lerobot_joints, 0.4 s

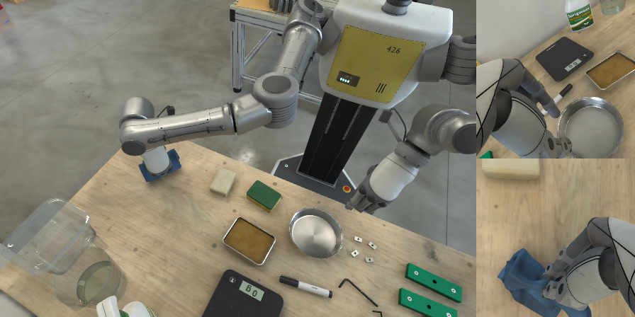R joints 94 5 114 67 -90 -84 -111, 614 -482 78, -31 -48 -82, 46 67 -58, 0, tips 17 42 135, 26 55 136, 7 56 135, -11 52 132. L joints 100 63 -85 118 -107 57 -104, 550 71 193, -3 -17 -99, -98 21 0, 17, tips 15 -28 134, 16 -74 136, 7 -47 80, -11 -43 71. Torso joints 739. Camera 948 -49 759, -54 -26 -80, -44 90 1
{"right_j1.pos": 93.6, "right_j2.pos": 5.1, "right_j3.pos": 113.8, "right_j4.pos": 67.2, "right_j5.pos": -90.1, "right_j6.pos": -84.2, "right_j7.pos": -110.8, "right_grip.pos": 0, "right_thumb_x.pos": 17.1, "right_thumb_y.pos": 42.2, "right_thumb_z.pos": 134.9, "right_index_x.pos": 26.0, "right_index_y.pos": 55.4, "right_index_z.pos": 136.1, "right_middle_x.pos": 6.8, "right_middle_y.pos": 55.7, "right_middle_z.pos": 135.3, "right_ring_x.pos": -11.2, "right_ring_y.pos": 51.7, "right_ring_z.pos": 131.6, "left_j1.pos": 99.6, "left_j2.pos": 63.0, "left_j3.pos": -85.4, "left_j4.pos": 117.7, "left_j5.pos": -106.9, "left_j6.pos": 57.2, "left_j7.pos": -103.8, "left_grip.pos": 16, "left_thumb_x.pos": 14.8, "left_thumb_y.pos": -27.6, "left_thumb_z.pos": 134.2, "left_index_x.pos": 16.4, "left_index_y.pos": -73.7, "left_index_z.pos": 135.6, "left_middle_x.pos": 6.9, "left_middle_y.pos": -46.9, "left_middle_z.pos": 80.1, "left_ring_x.pos": -11.0, "left_ring_y.pos": -43.2, "left_ring_z.pos": 71.5, "t1.pos": 738.8}

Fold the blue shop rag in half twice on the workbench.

{"right_j1.pos": 94.8, "right_j2.pos": 7.0, "right_j3.pos": 112.3, "right_j4.pos": 68.0, "right_j5.pos": -91.1, "right_j6.pos": -86.5, "right_j7.pos": -112.8, "right_grip.pos": 0, "right_thumb_x.pos": 22.1, "right_thumb_y.pos": 78.1, "right_thumb_z.pos": 116.9, "right_index_x.pos": 20.3, "right_index_y.pos": 35.5, "right_index_z.pos": 126.3, "right_middle_x.pos": 5.8, "right_middle_y.pos": 45.4, "right_middle_z.pos": 130.2, "right_ring_x.pos": -11.2, "right_ring_y.pos": 51.9, "right_ring_z.pos": 131.4, "left_j1.pos": 99.6, "left_j2.pos": 63.0, "left_j3.pos": -85.4, "left_j4.pos": 117.6, "left_j5.pos": -106.9, "left_j6.pos": 57.2, "left_j7.pos": -103.8, "left_grip.pos": 16, "left_thumb_x.pos": 14.6, "left_thumb_y.pos": -27.9, "left_thumb_z.pos": 134.2, "left_index_x.pos": 16.3, "left_index_y.pos": -73.4, "left_index_z.pos": 135.6, "left_middle_x.pos": 6.8, "left_middle_y.pos": -46.8, "left_middle_z.pos": 80.1, "left_ring_x.pos": -11.0, "left_ring_y.pos": -43.2, "left_ring_z.pos": 71.6, "t1.pos": 738.8}
